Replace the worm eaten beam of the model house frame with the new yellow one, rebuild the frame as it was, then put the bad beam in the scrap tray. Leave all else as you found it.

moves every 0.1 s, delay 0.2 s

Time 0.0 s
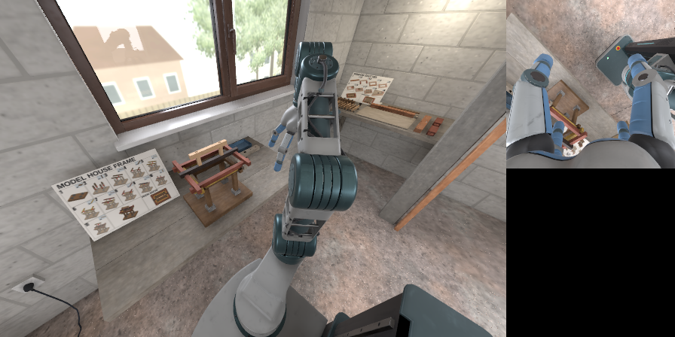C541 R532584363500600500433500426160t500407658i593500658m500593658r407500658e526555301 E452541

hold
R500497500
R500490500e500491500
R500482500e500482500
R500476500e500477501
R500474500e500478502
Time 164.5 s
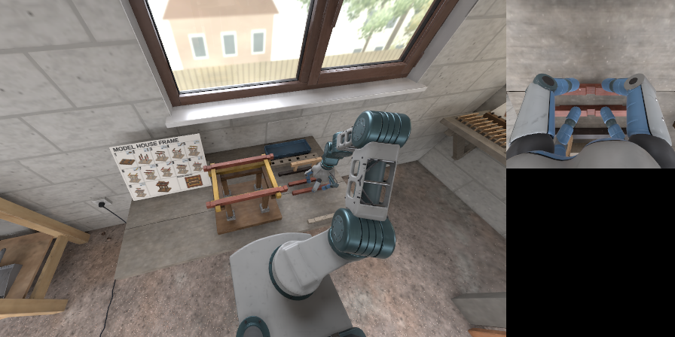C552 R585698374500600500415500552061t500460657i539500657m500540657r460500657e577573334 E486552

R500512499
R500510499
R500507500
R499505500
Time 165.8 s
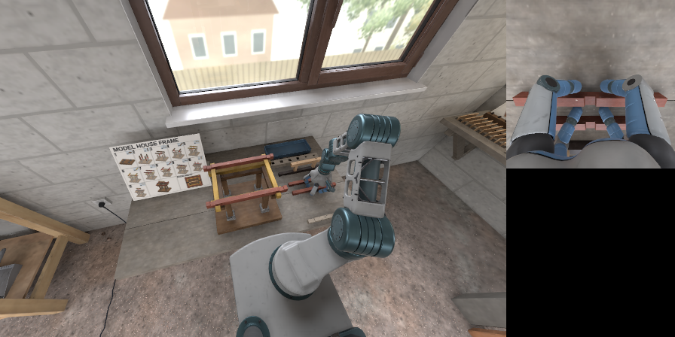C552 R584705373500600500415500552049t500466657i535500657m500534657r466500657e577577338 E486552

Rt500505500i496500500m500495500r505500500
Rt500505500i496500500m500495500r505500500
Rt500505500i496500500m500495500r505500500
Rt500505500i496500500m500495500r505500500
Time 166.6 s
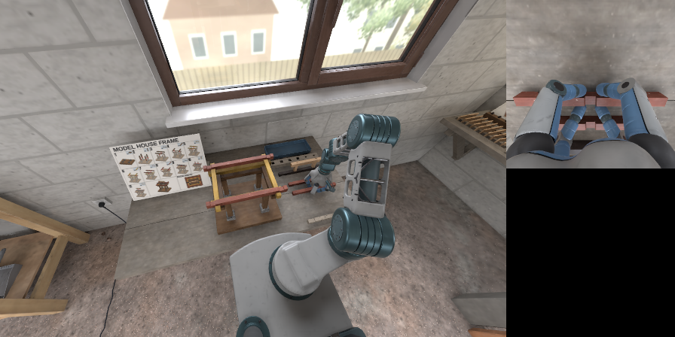C552 R584705374500600500415500553031t500476658i525500658m500526658r475500658e577577338 E486552

Rt500501499i499500499m500498499r502500499
Rt500505498i494500497m500493497r508500497
Rt500508497i489500495m500488495r513500495
Rt500509496i486500493m500486494r515500493
R500499500i487500494r514500494
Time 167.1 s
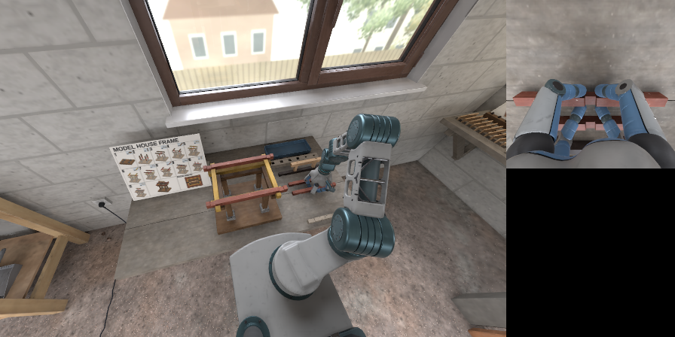C552 R584705373500600500415500552028t500477657i523500657m500524657r477500657e577577338 E486552

R500497500
R500496500t500507497
R500495500
R500493500
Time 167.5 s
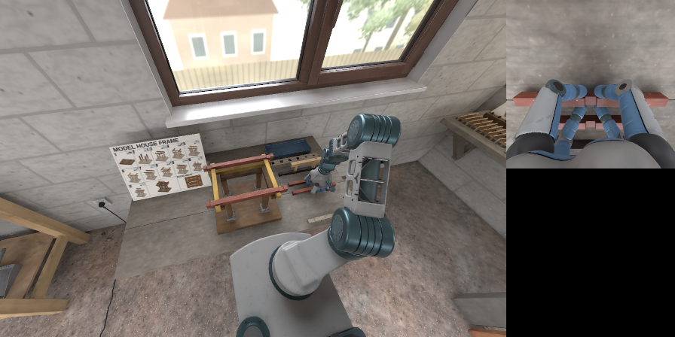C552 R584704374500600500415500552026t500478656i522500657m500523657r477500657e577577337 E486552

R500491501
R500489501
R500488501
R500487500
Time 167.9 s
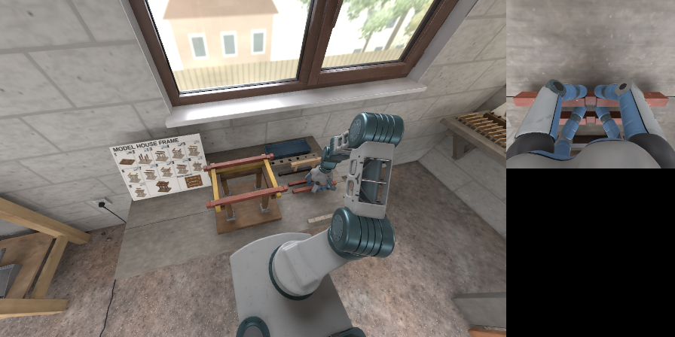C552 R584700374500600500415500552026t500478656i522500657m500523657r477500657e577574336 E486552

R500484500
R500476500
R500467501
R500458501
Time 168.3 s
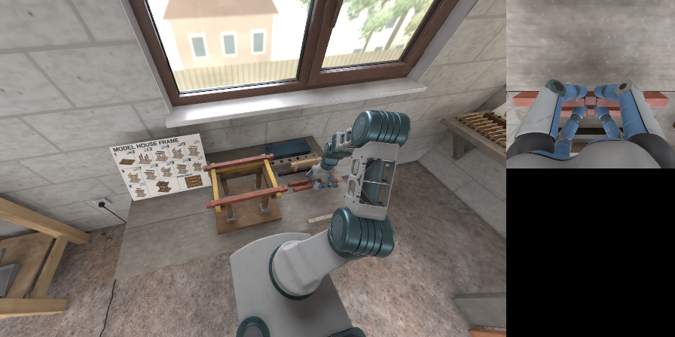C552 R584693374500600500415500552026t500478656i522500657m500523657r477500657e576570331 E486552

R500451500e496480471
R497447500
R494446499
R489448498499495500500
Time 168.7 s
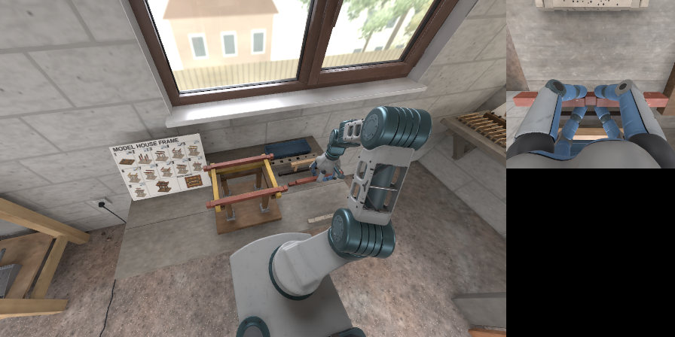C552 R584673374500600501415500553026t500478656i522500657m500523657r477500657e574560320 E486552

R486450496499489500500
R482451495499485500500
R479452495499482501500
R473454494499481501500
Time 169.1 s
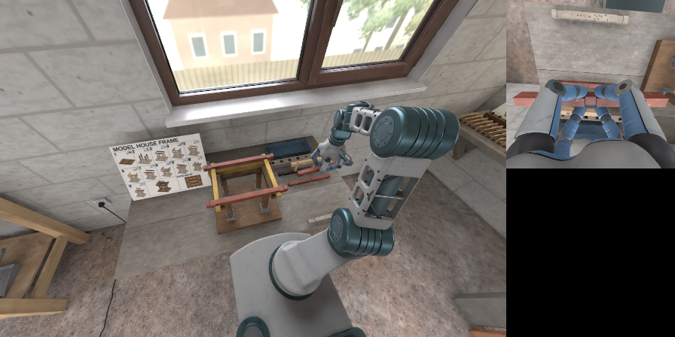C552 R578651373501600501409501541026t500478656i522500657m500523657r477500657e570554308 E486552

R467457493499480500500
R459466491499480500500
R453476489500480500500
R450487488499480500500
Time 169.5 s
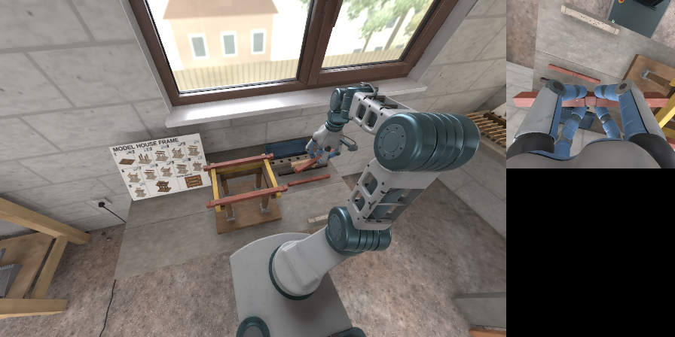C552 R565634369501600500401500514026t500478656i522500656m500523657r477500657e566551299 E486552

R448493488499480500500
R448497490499481501500
R448499489499481501500
R449500488500481501500
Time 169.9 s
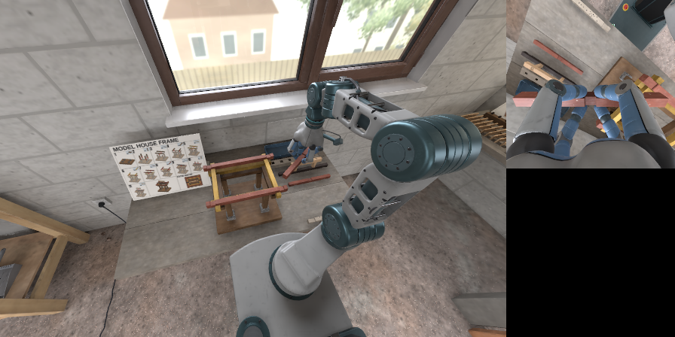C552 R544630365501600500401501486026t500478656i522500656m500523657r477500657e563550296 E486552

R449501486500481501500
R450501486500481500500
R449500487500481500500
R447502488499481501500i489499495m501488495r514499493
